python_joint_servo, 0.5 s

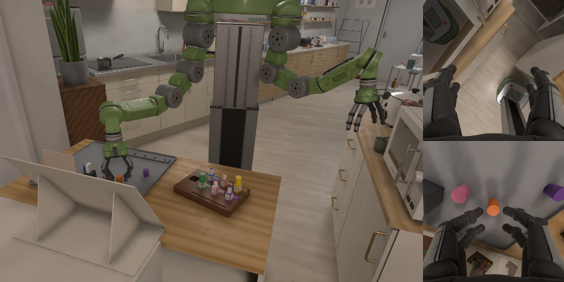R joints 33 21 25 50 152 111 2, 557 -459 43, 16 7 -98, -34 94 1, 34, tips 18 -25 146, 18 24 146, -18 25 147, -18 -25 147. L joints 45 -15 81 62 70 -159 141, 391 509 253, 15 15 -98, 46 -89 -6, 126, tips 18 74 147, 18 -74 147, -18 -74 147, -18 74 147. Torso joints 808. Base. Camera 1491 -75 672, -90 -3 -43, -5 100 4
right.servo_j([0.570, 0.375, 0.442, 0.879, 2.656, 1.943, 0.035])
right.gripper.move(0.034)
right.move_thumb(0.018, -0.025, 0.146)
right.move_index(0.018, 0.024, 0.146)
right.move_middle(-0.018, 0.025, 0.147)
right.move_ring(-0.018, -0.025, 0.147)
left.servo_j([0.793, -0.260, 1.419, 1.087, 1.213, -2.767, 2.459])
left.gripper.move(0.126)
left.move_thumb(0.018, 0.074, 0.147)
left.move_index(0.018, -0.074, 0.147)
left.move_middle(-0.018, -0.074, 0.147)
left.move_ring(-0.018, 0.074, 0.147)
torso.move(0.808)
base.move(0.000, 0.000, 0.000)

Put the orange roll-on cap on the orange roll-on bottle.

right.servo_j([0.571, 0.377, 0.432, 0.876, 2.665, 1.925, 0.042])
right.gripper.move(0.029)
right.move_thumb(0.019, -0.022, 0.147)
right.move_index(0.018, 0.021, 0.147)
right.move_middle(-0.018, 0.021, 0.147)
right.move_ring(-0.018, -0.020, 0.147)
